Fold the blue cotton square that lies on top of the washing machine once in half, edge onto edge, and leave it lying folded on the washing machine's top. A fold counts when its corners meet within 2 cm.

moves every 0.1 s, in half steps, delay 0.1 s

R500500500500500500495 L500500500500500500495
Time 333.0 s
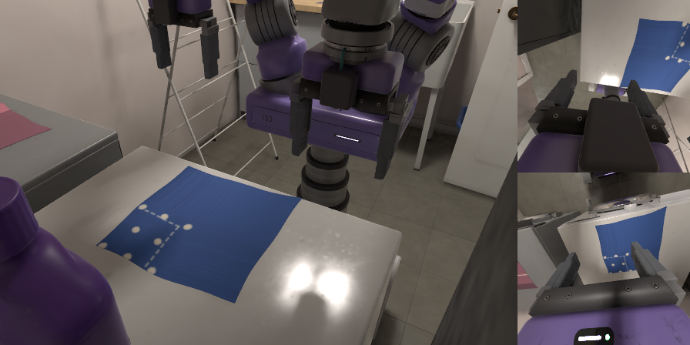C535 R466560413500600500587500451094e476482485 L522564346500600500413500549094e565494407

R499510498500490500500 L495510513500510500500
R493528494500472500487 L487524534500526500487
R490544491500456500500 L478538552500540500500
R488554491500446500479 L473548563500550500491
R488562489500436500500 L472556569500558500500
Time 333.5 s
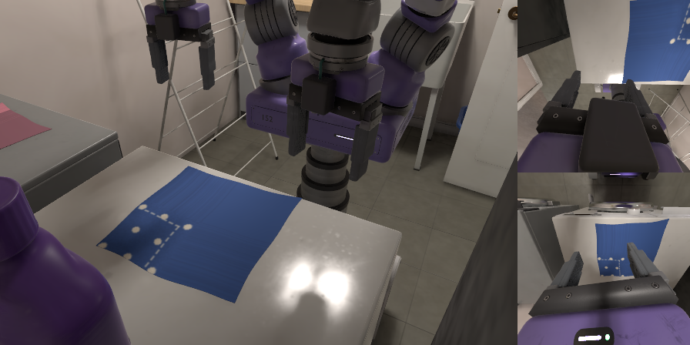C535 R464567412500600500596500473074e475483483 L519570355500600500426500567074e566493409

R488568489500430500490 L472562569500564500490
R488574489500426500500 L472566567500568500500
R488576489500424500500 L473568565500570500500
R490574491500424500500 L476568560500570500500
R492572492498424500500 L480566553502568500500
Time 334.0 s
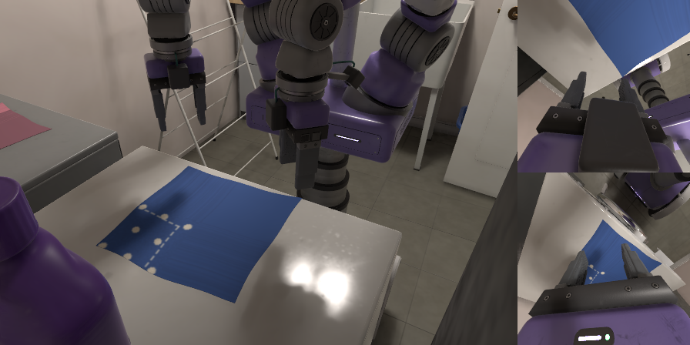C535 R461586409500600501592500540062e470489474 L512588373500600500480500598062e565492410

R492568492498428500500 L483562543502564500500
R493564494500434500497 L487558534500560500497
R495556497500444500500 L491550527500552500497
R497546497498454500500 L493542519500544500497
R499530498498470500500 L495526511500528500497
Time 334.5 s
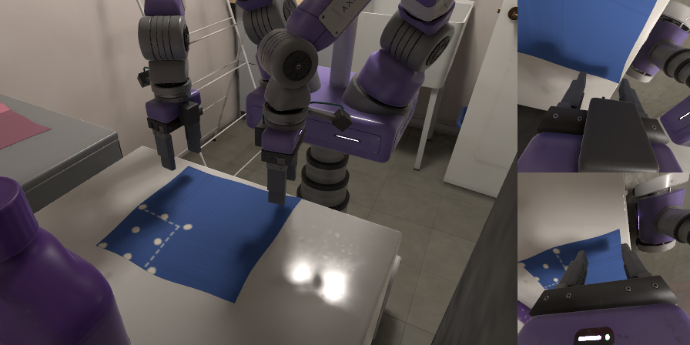C535 R459604407500600500552499586062e463497465 L508604383500600500535500594062e561496406

R500512500500488502500
L500502500500502500500
R500498500500500500500
hold
hold
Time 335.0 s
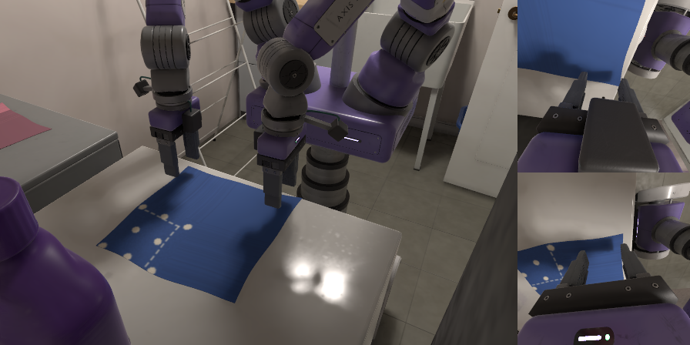C535 R459606407500600500543500590059e461499464 L507606384500600500544500590059e559498405

hold
R503516497 L503516497
R506534493 L503534495
R503536495 L501536494
R500528498 L500528498
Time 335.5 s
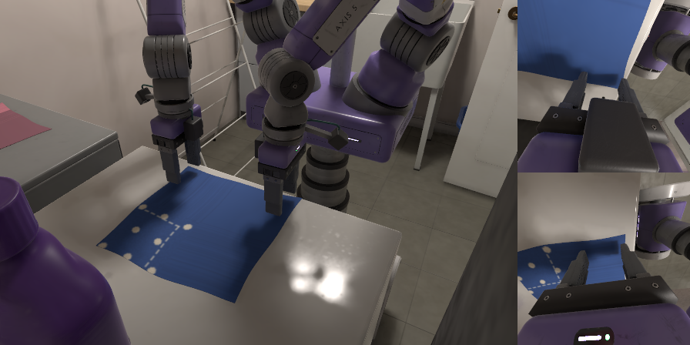C535 R460611406500600500543500590059e461500462 L508611383500600500543500590059e558499404

R500520502 L500520500
R500516502 L500516500
R500512500 L500512500
hold
hold
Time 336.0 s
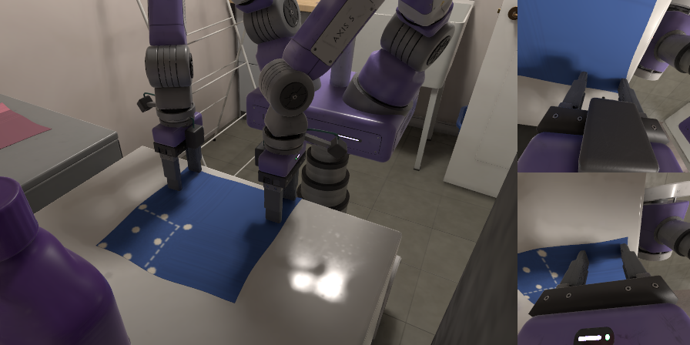C535 R460614406500600500543500590059e460502459 L508614383500600500543500590059e556502402

R500510500500500500490 L500510500500500500490
R502508500500500500490 L498508500500500500490
R502508499500500500490 L498506501500500500490
R500508498500502500490
L498508500500500500490
hold
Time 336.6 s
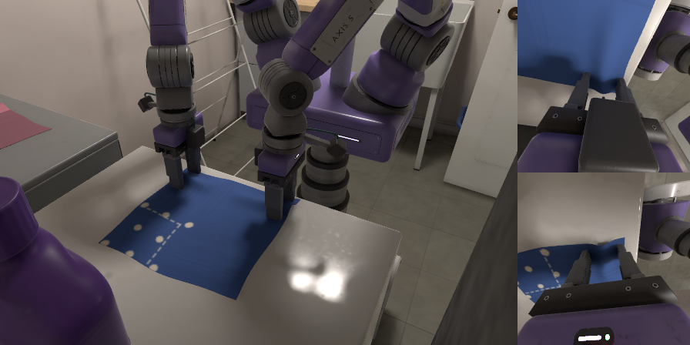C535 R460614406500600500544500590049e460502459 L508614383500600500544500590049e556501402

L498506500
hold
L500506500500500500497
hold
hold
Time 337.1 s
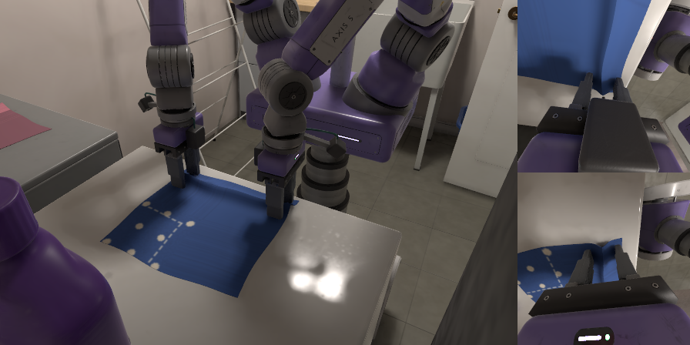C535 R460614406500600500544500590041e461502459 L507614383500600500544500590040e556501402

R500506500500500500490 L500508500500500500490
R500506500500500500490 L498508500500500500490
R500508498500500500490 L498506500500500500490
R502508499 L498506501500500500490
R502506500500500500490 L498508501500500500490
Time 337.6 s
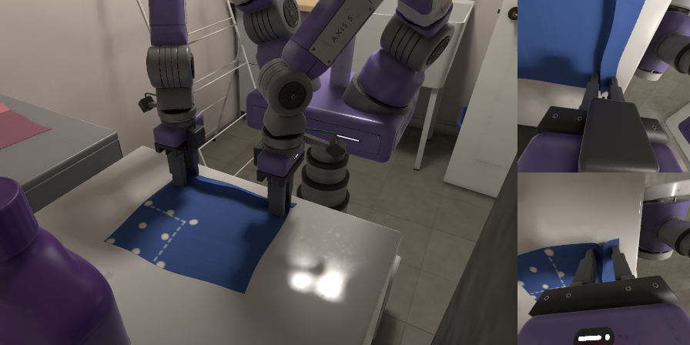C535 R461614406500600500544500590031e461502459 L507614383500600500544500590020e556501402

R502506500500500500490
R500508498500500500490 L498506500500500500494
R502508499500500500490 L498506501500500500494
R502506499500500498494 L498508501
R502508500500500498494
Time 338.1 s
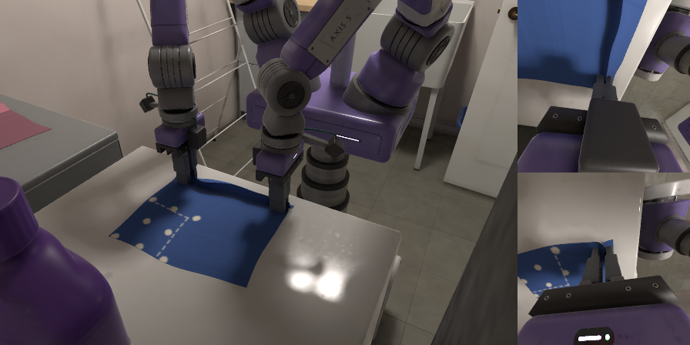C535 R461614406500600500544500590006e461502459 L507614384500600499544501590002e555501403

hold
hold
R500482502 L500480500
R500452502 L500452500
R500420502 L502422500
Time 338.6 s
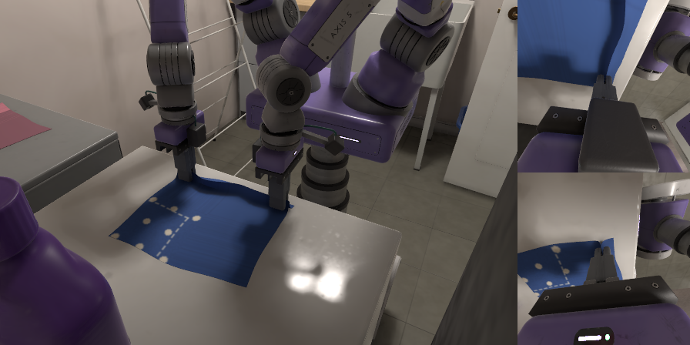C535 R461611406500600500544500590003e461502460 L507611384500600500544500590002e556501403

R499404504 L503404503
R499398504 L504398501
R499398504 L504398501
R501398504 L503398503
R503400505 L503398505
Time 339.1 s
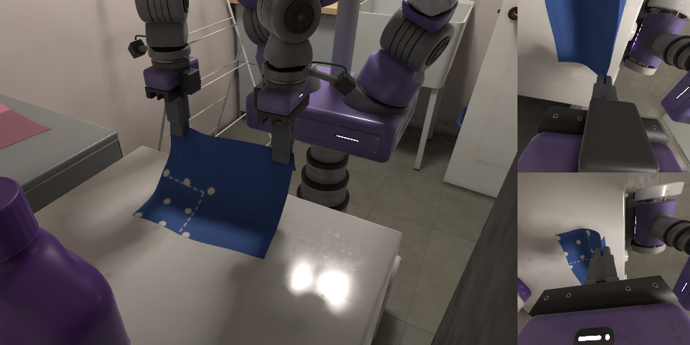C535 R461584407500600500544500590003e465492472 L508584384500600499544501590002e567491411

R500400500 L501400502
R499402498 L499404498
R499422496 L497424495
R496450493 L496448493
R492482483 L492480483
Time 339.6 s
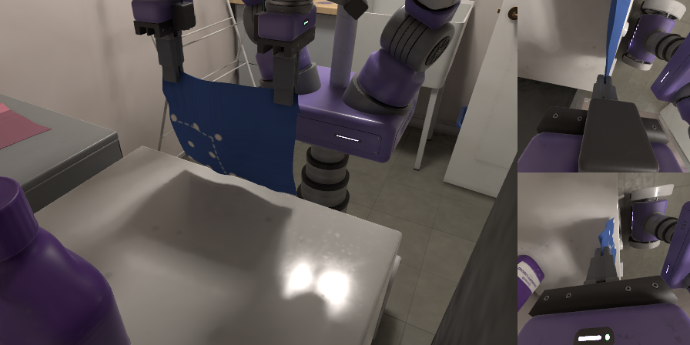C535 R461560407500600499544500590003e470487480 L508560384500600499544501590002e573486417

R487506472 L487506472
R479532455 L480534456
R473552445 L475552446
R471564443 L471562443
R473566445500500502500 L473566444500500500500
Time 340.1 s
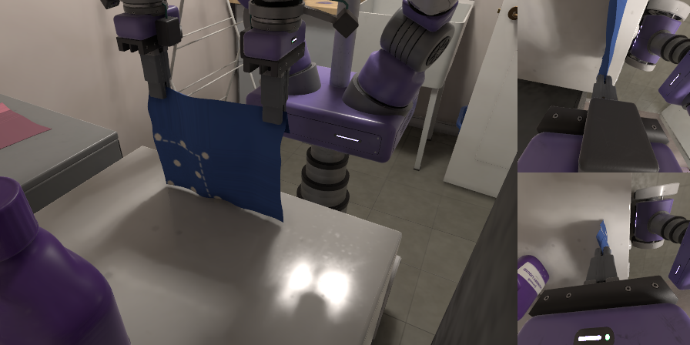C535 R456566396501600500544499590003e467491470 L502566374500600500544500590002e567490412

R475566446 L475566446
R475566446 L477566446
R475566446 L475566446
R475564446 L473564445
R475564446 L473564445
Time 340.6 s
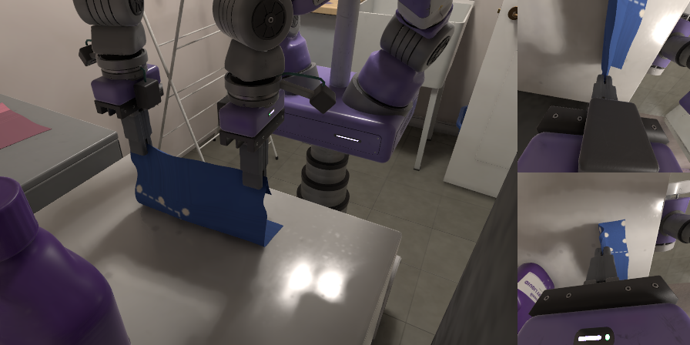C535 R449584382500600500544500590003e462505454 L495584359500600500544500590002e555503401

R475562446 L475562446
R477552455 L479552453
R482540466 L484540465
R490522481 L492522482
hold
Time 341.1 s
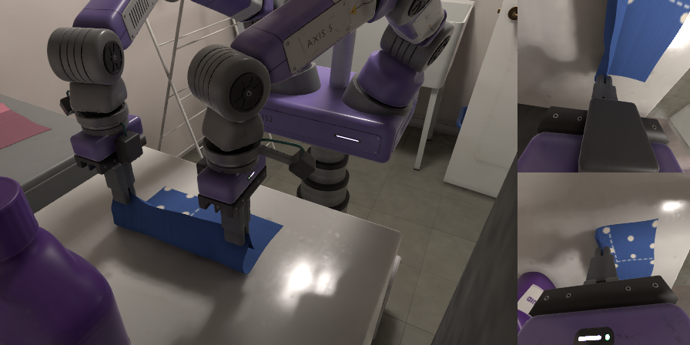C535 R443598370500600500544500590003e461521441 L490598347500600500544500590002e546520393

hold
hold
L498500500
hold
hold
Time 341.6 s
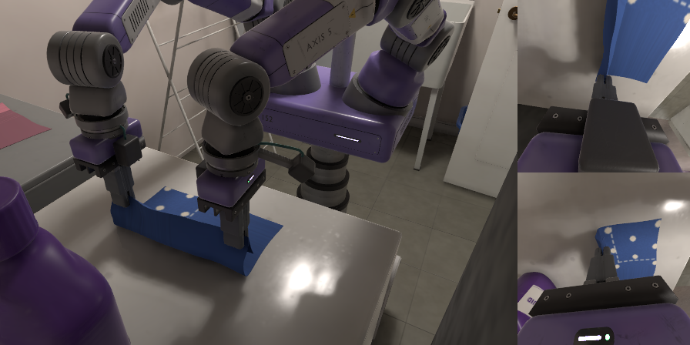C535 R443598369500600500544500590003e461522440 L489598346500600500544500590002e545521393

R508504518 L508504518
R515508537 L515508537
R521512553 L522512551500502500500
R526518558 L525518556
R526524558 L527524556
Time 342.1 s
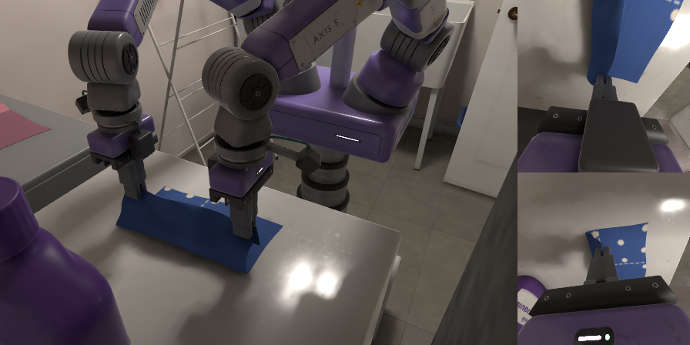C535 R446601378500600500544500590003e460516445 L493601355500600500544500590002e549515395

R525528556500502500500 L525528556
R522526549 L522526549
R519524540 L517524537
R508524518 L508524517
R500526498 L500526500
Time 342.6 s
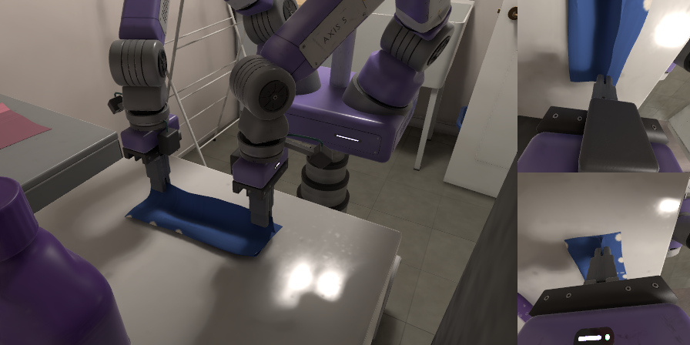C535 R452608391500600500545501589003e460508453 L499608367500600500544500590002e553507398

R496526491 L496526491
R496522493 L496522491
R497512495 L499516498
R500504498
hold
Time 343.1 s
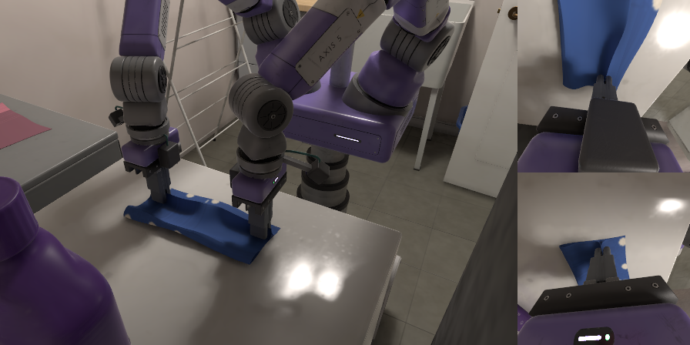C535 R452613389500600500545500589003e459511450 L498613366500600500544500590002e551511396

hold
hold
R500506500 L500504498
R500510500500500500511 L500510498500500500511
R498508500
R500506500 L500506500
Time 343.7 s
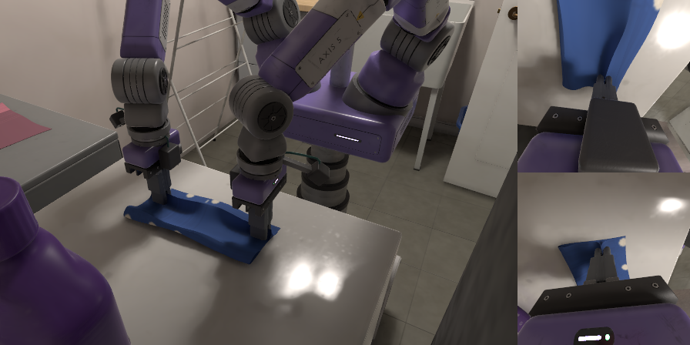C535 R452614389500600500545501589003e459512450 L498614366500600500545500590002e551511396

hold
R500506502
hold
R500506502500500498511 L500506500500500500511
hold
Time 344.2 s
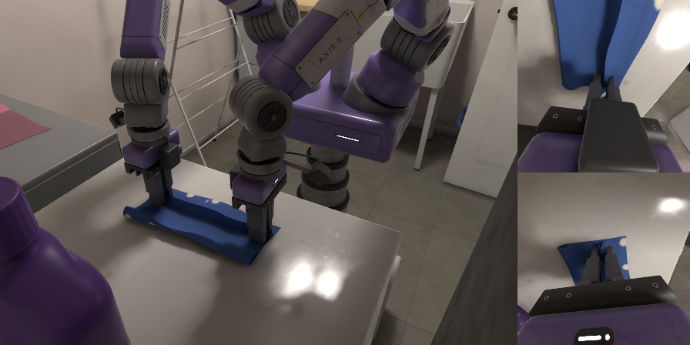C535 R452614389500600499545501589020e459512450 L498614366500600500544500590019e551511396

R500506502502500500511 L500506502500500498511
hold
R502506500500500500512 L502506500500500500512
hold
hold
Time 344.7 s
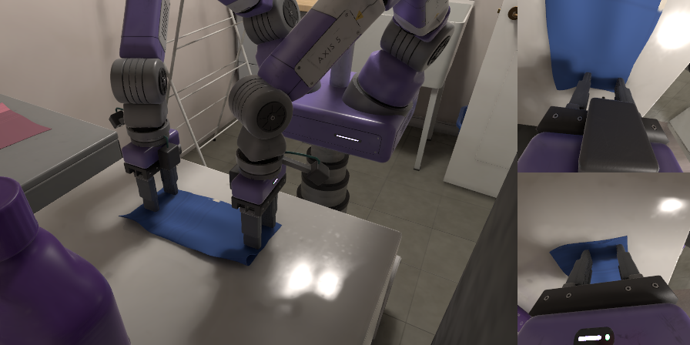C535 R452614389500600499545501589046e459512450 L498614366500600499544501590045e551511396

hold
R500504502 L502504500
R500494502 L502494500
R501478502500500498516 L501478502500500498516
R503448503500500500500 L501448504
R504422507500500500536 L502422507500500500536
R507404514 L507406514
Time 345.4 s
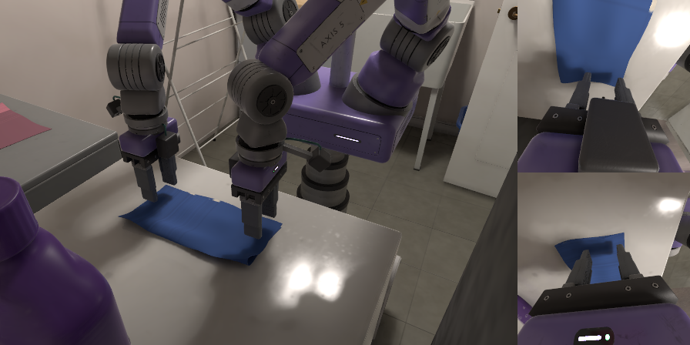C535 R452606390500600500545500589050e459509452 L498606366500600500544500590046e553508398

R508400518500500500537 L510400519500500500540
R509410521 L509408521500500500535
R511428519 L510426519
R507460512 L505460512
R501486502 L501488504
